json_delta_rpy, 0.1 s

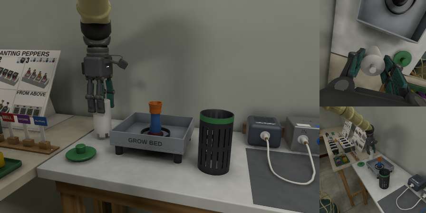R 779 246 909, 0 0 -100, -90 -44 0, 51. Camera 353 -342 1099, 74 62 -27, 64 -77 0

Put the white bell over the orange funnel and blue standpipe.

{"arm": {"position": {"x": 2.1, "y": -7.1, "z": 18.6}, "grip": 0.37}}
